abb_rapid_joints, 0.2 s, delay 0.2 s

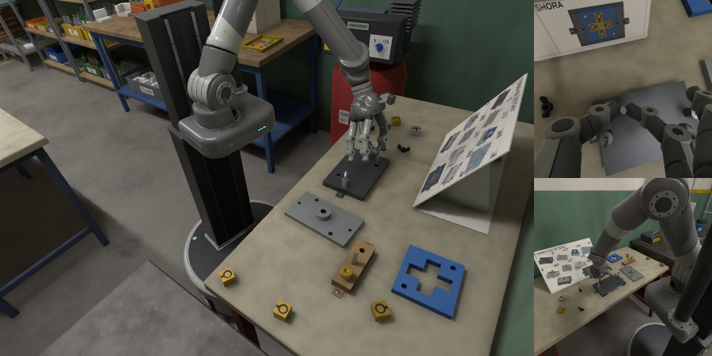R joints -98 34 -53 123 -7 23 142, 463 325 96, 50 -9 -86, -7 -100 6, 6, tips 0 -16 175, 30 95 176, 0 13 177, -30 95 176. Torso joints 711. Base. Camera 907 -425 725, -62 43 -66, 64 76 -10
MoveAbsJ [-98.4,34.1,-53.2,123.4,-7.2,23.1,142.0], vmax, fine, tool0;
g_MoveTo 6.1;
Set_thumb [0.0,-16.4,174.7];
Set_index [30.3,95.1,175.8];
Set_middle [0.0,13.0,177.0];
Set_ring [-30.3,95.4,175.9];
Set_torso [710.6];
Set_base [0.0,0.0,0.0];

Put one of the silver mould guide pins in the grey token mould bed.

MoveAbsJ [-96.8,35.1,-51.7,123.9,-5.6,20.8,142.3], vmax, fine, tool0;
g_MoveTo 0.0;
Set_thumb [0.0,-4.6,169.6];
Set_index [30.3,95.6,175.7];
Set_middle [0.0,-6.4,168.0];
Set_ring [-30.3,95.2,176.0];
